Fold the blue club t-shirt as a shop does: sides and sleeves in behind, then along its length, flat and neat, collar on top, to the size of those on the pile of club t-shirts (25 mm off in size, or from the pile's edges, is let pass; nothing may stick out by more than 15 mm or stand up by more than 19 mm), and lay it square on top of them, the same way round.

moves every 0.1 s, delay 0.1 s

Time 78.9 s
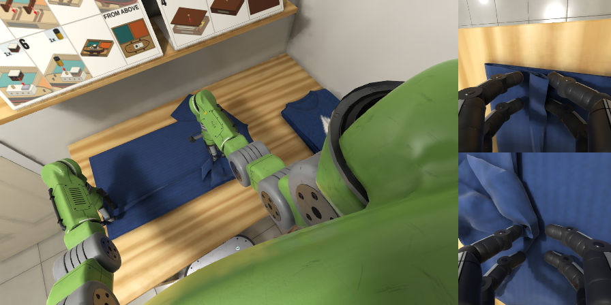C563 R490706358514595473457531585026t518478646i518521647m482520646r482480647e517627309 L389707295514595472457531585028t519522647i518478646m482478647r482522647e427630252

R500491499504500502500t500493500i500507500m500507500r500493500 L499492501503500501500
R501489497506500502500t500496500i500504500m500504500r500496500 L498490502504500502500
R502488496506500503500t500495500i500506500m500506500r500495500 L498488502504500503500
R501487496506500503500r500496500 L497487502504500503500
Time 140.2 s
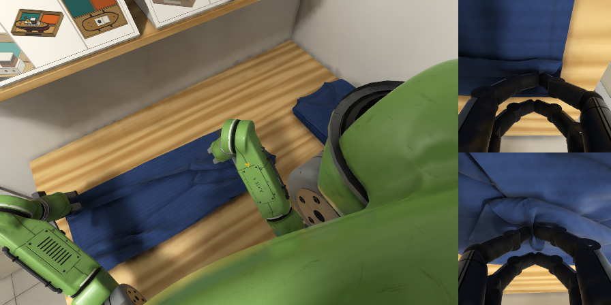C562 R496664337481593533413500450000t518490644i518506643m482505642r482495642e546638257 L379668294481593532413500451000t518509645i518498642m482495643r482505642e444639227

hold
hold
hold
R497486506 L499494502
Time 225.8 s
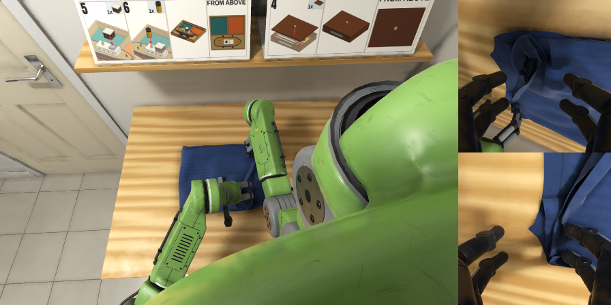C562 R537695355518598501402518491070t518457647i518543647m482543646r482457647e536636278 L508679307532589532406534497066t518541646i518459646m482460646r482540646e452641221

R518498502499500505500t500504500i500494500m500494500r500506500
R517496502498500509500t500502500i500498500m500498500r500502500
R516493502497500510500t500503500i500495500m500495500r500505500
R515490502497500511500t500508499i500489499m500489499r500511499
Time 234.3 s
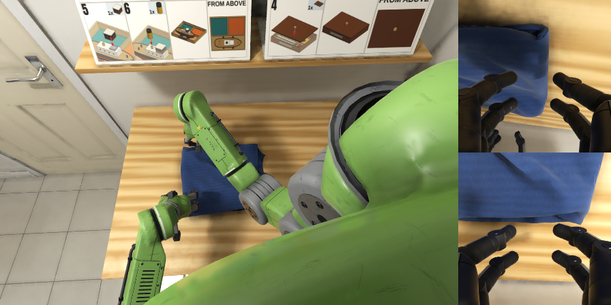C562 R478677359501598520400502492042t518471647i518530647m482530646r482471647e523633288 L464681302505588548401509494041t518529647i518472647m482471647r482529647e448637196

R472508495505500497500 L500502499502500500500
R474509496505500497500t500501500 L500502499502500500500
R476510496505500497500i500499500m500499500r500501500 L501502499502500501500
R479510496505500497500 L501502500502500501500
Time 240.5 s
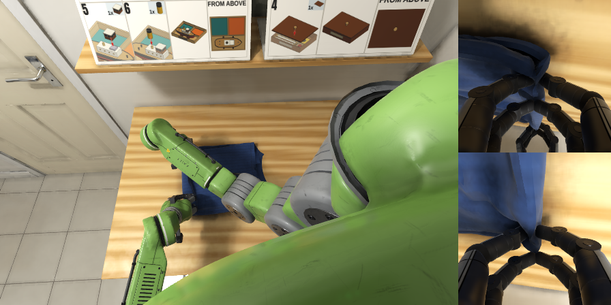C562 R458690356510594533401513493002t519489646i518507644m482506644r482495643e513634288 L464689303506585552401511494002t519510645i518493644m482494644r482505644e448637194

R501491500t500516492 L502491500
hold
hold
hold
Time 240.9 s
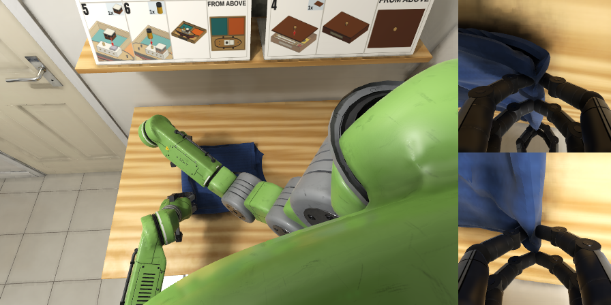C562 R458687356510594533401513494002t519489646i518507644m482506644r482496643e513633289 L464686303506585552401511494002t519510645i518493644m482494644r482505644e448637194

hold
hold
R504483501501500502500 L503483501
R507466504501499504500 L505466503500500499500
R508460505500499505500 L506460504500501498500
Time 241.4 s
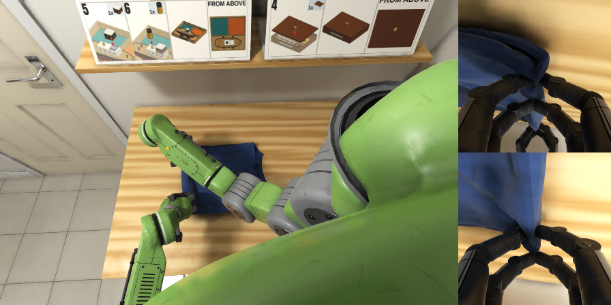C562 R459684356509594534401512494002t519489646i518507644m482506644r482496643e514633288 L465684303506585552401511494002t519510645i518493644m482494644r482505644e448637195

R507461504500500504500 L505461504500501498500
R507461503500500504500 L504461503500501498500
R507461503500500504500 L503461501500501498500
R507460501501500505500 L501461500501502498500
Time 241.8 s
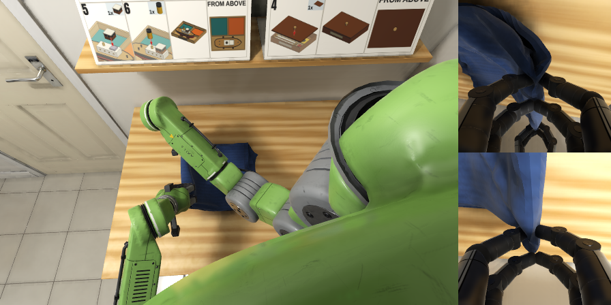C562 R462667358502594534400505492002t519489646i518507644m482506644r482495643e516631289 L466666305510585552401514496002t519510645i518493644m482494644r482505644e449637200

R507460500502501506500 L500461499501503498500
R507460499503502507500 L500461499501503498500
R507460499503502507500 L500461499501503497500
R508462498502502507500 L500463499501504497500
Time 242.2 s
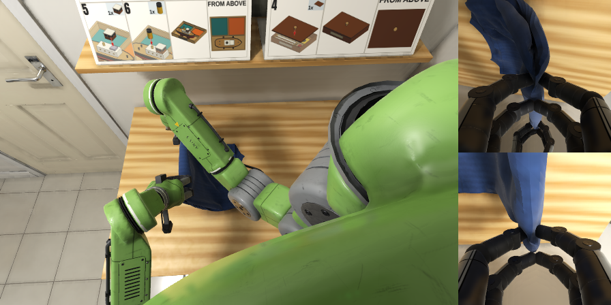C562 R464652359495593536400497493002t519489646i518507644m482506644r482495643e517629289 L467651305514584553401517499002t519510645i518493644m482494644r482505644e451636205

R508463498502503507500 L499464499502504498500
R509464498503505507500 L497465498503506500500
R510465497503507507500 L496465498504508502500
R511466496503508508500 L494466498505508503500r500481490
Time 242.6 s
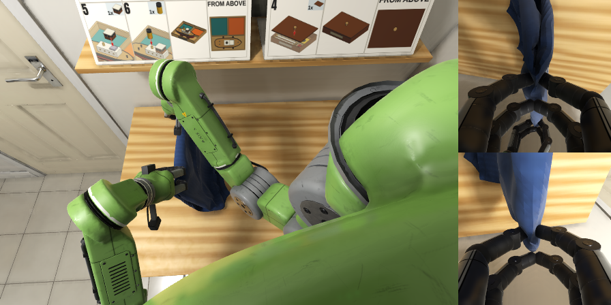C562 R467634358486590542401485498002t519489646i518507644m482506644r482495643e519625289 L466633304521581554402520507002t519510645i518492644m482494644r482505644e452633212

R511468496503509508500 L491468498505508502500
R511471496503509508500 L490471497505509502500
R512474495503508507500 L490473497505508503500i500520490
R511477495503508507500 L491477498505508503500
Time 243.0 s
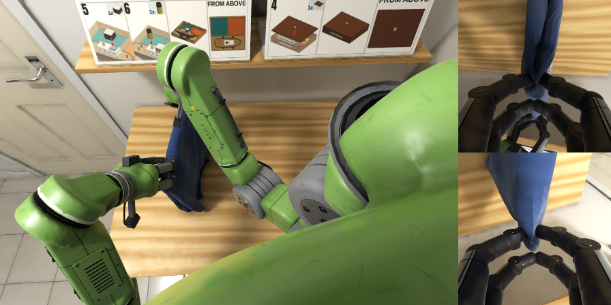C562 R472620357480585548404473509002t519489646i518507644m482506644r482495643e520623289 L462619304525578557404516521002t519510645i518492644m482494644r482505644e453629218

R510479495503508506500 L492479499505508504500
R510481495502508506500 L492480500505507504500m500519490
R510482494502508506500 L493481500505507504500
R510484494502509506500 L493483500505507504500
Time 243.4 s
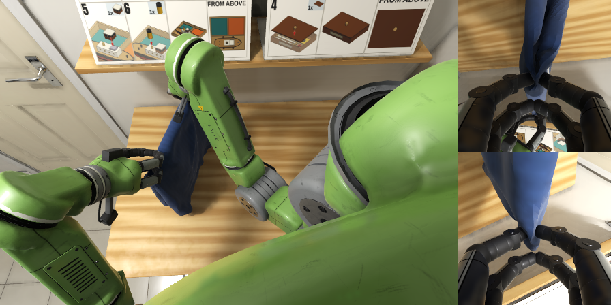C562 R475611355478582554408464518002t519489646i518507644m482506644r482495643e521621287 L459611304528575560406509532002t519510645i518492645m482494644r482505644e452624222

R510485494503509506500 L492485500505507504500
R510487494503508506500 L492487501505508503500
R508490494502507505500 L493489501505507503500
R505494496501505503500 L496494500504504502500
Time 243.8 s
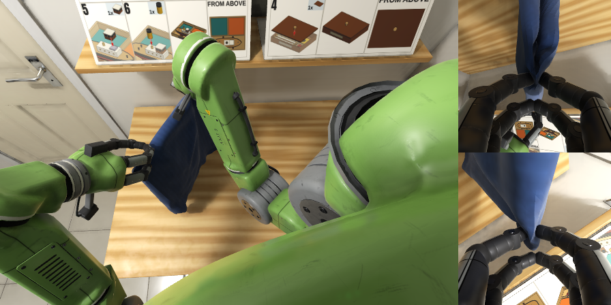C562 R480604353478577560416453529002t519489646i518507644m482506644r482495643e523621286 L455603305531572562410501545002t519510645i518493645m482494644r482505644e451621225

Re512491488
Re511491488 L500499499
Re511492489
hold
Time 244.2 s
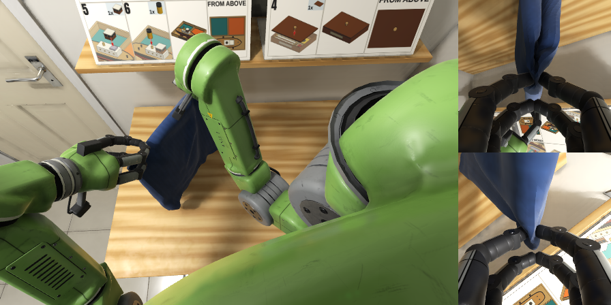C562 R481603352479576562419451532002t519489646i518507644m482506644r482495643e523621285 L454601305532570563412498548002t519510645i518492645m482494644r482505644e450621226

hold
R501499498
hold
hold
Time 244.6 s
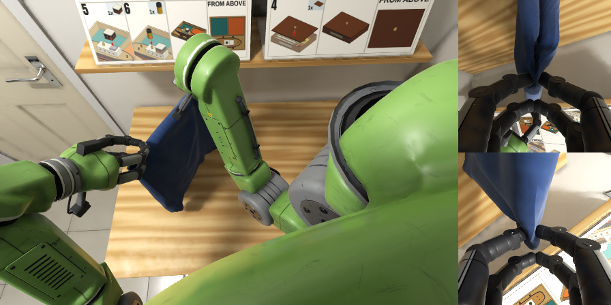C562 R481603352479576562419451532002t519489646i518507644m482506644r482495643e523621285 L454601305532570563412498548002t519510645i518492645m482494644r482505644e450621226

hold
hold
hold
hold
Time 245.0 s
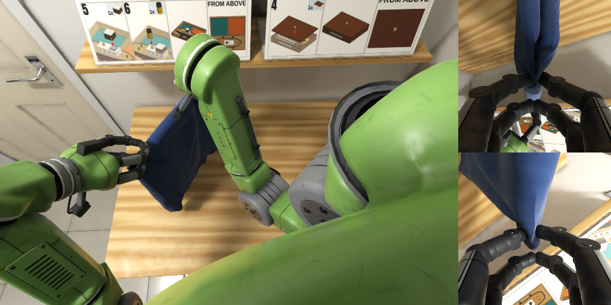C562 R481603352479576562419451532002t519489646i518507644m482506644r482495643e523621285 L454601305532570563412498548002t519510645i518492645m482494644r482505644e450621226

hold
hold
hold
hold
hold
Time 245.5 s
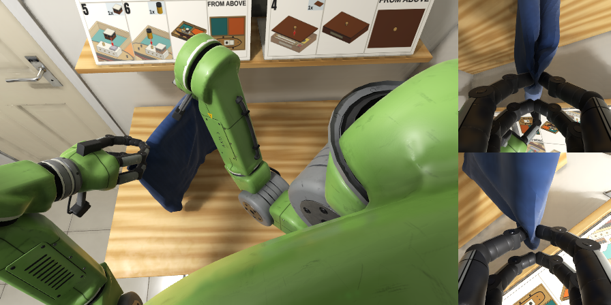C562 R481603352479576562419451532002t519489646i518507644m482506644r482495643e523621285 L454601305532570563412498548002t519510645i518492645m482494644r482505644e450621226

B500500495
B500500487
B500499477
B500499468
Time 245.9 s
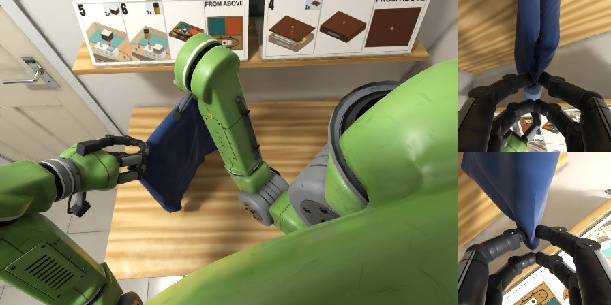C562 R481603352479576562419451532002t519489646i518507644m482506644r482495643e523621285 L454601305532570563412498548002t519510645i518492645m482494644r482505644e450621226

B499498459
B499498451
L502499499 B499498444
B500498437
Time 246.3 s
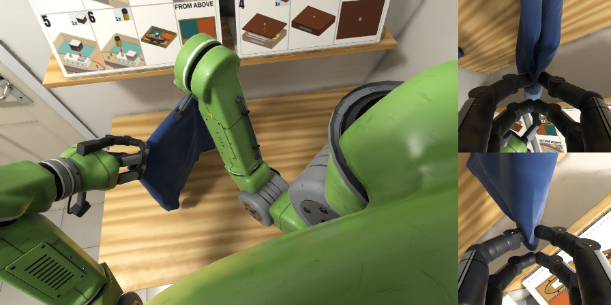C562 R481603352479576562419451532002t519489646i518507644m482506644r482495643e523621285 L454602305532570563412498548001t519510645i518492645m482494644r482505644e450621226

B499498432
B499498427
B499497423
B499497421
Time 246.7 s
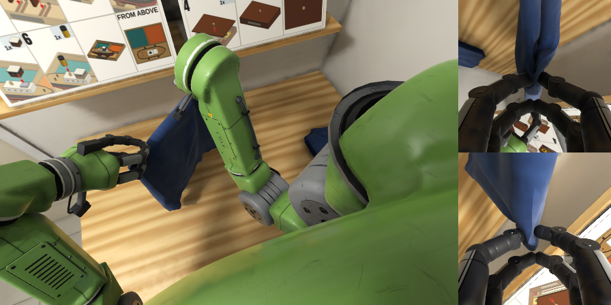C563 R481603352479576562419451532002t519489646i518507644m482506644r482495643e525621284 L454601305532570563412498548001t519509645i518492645m482494644r482505644e450621227

B499497420
B499498420
B499498421
B499497423
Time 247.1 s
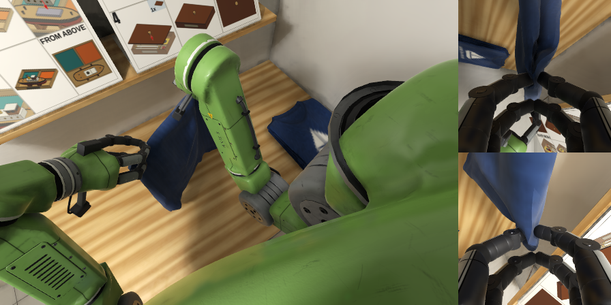C563 R481603352478576562419451532002t519489646i518507644m482506644r482495643e523621284 L454601305532570563412498548001t519509645i518492645m482494644r482505644e450621225

B500497427
B499498431
Lt499486493 B499498436
B499498443
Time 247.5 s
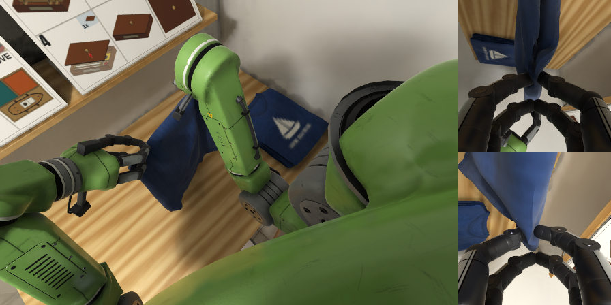C562 R481603352478576562419451532001t519489646i518507644m482506644r482495643e523621285 L454601305532570563412498548001t519509645i518492645m482494644r482505644e450621225

B500498451
B500499458
B500499467
B499499476
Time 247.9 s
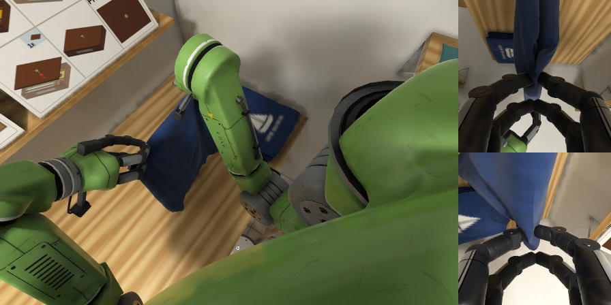C562 R481603352478576562419451532001t519489646i518507644m482506644r482495643e523621285 L454601305532570563412498548001t519509645i518492645m482494644r482505644e450621226

B500499486
B500500494
hold
hold
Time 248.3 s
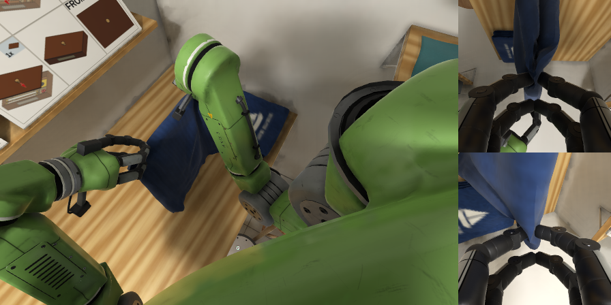C562 R481603352478576562419451532001t519489646i518507644m482506644r482495643e523621285 L454601305532570563412498548001t519509645i518492645m482494644r482505644e450621226

hold
hold
hold
hold
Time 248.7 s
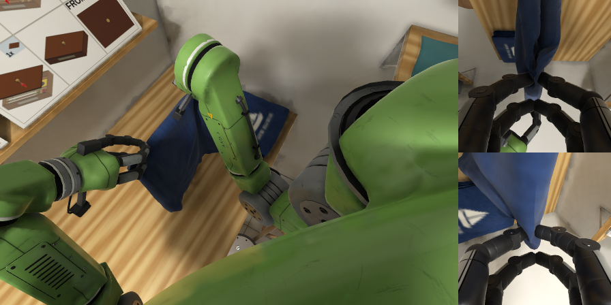C562 R481603352479576562419451532001t519489646i518507644m482506644r482495643e523621285 L454601305532570563412498548001t519509645i518492645m482494644r482505644e450621226

hold
hold
hold
hold
